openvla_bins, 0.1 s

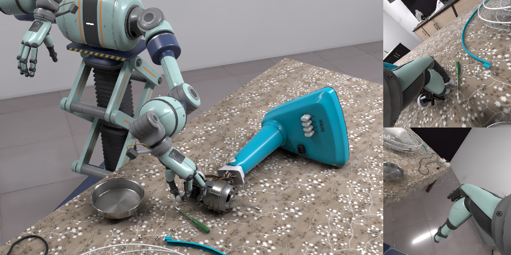R -460 -192 1421, -1 85 53, -41 48 -77, 96, tips 15 -12 123, 21 106 124, 4 106 125, -13 107 122. L -28 184 1250, 2 84 55, -93 -18 31, 24, tips 18 -38 124, 21 -57 126, 4 -96 125, -10 -43 56. Camera 877, 1 -85 -53

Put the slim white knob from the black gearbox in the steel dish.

128 128 128 128 128 128 255 128 128 128 128 128 128 128 128 128 128 128 128 119 121 123 127 136 134 73 128 128 128 128 128 128 128 127 129 128 128 128
